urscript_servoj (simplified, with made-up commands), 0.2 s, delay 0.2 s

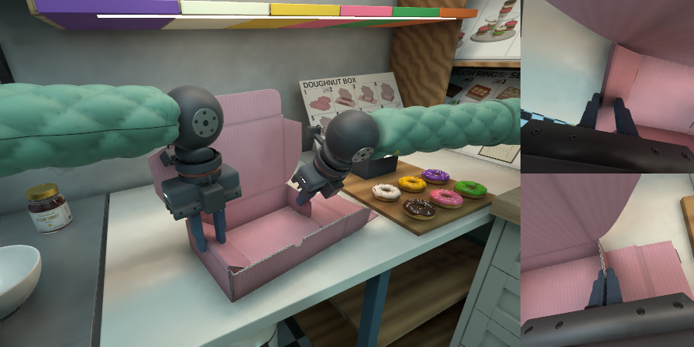R joints 79 57 -82 135 -128 84 -104, 663 -191 45, 56 2 -83, 5 -100 0, 2. L joints 100 38 -99 122 95 -83 86, 619 50 67, 0 -1 -100, 5 -100 1, 26. Torso joints 566. Base. Camera 246 169 354, 78 -47 -40, -53 -85 -4
right: servoj([1.3828, 0.9871, -1.4390, 2.3487, -2.2424, 1.4704, -1.8237])
right: rq_move(250)
left: servoj([1.7513, 0.6549, -1.7221, 2.1273, 1.6599, -1.4471, 1.5037])
left: rq_move(196)
set_torso([0.566])
set_base([0.000, 0.000, 0.0000])

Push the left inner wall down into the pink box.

right: servoj([1.3825, 0.9866, -1.4400, 2.3485, -2.2424, 1.4720, -1.8236])
right: rq_move(255)
left: servoj([1.7523, 0.6508, -1.7235, 2.1249, 1.6616, -1.4519, 1.5054])
left: rq_move(163)
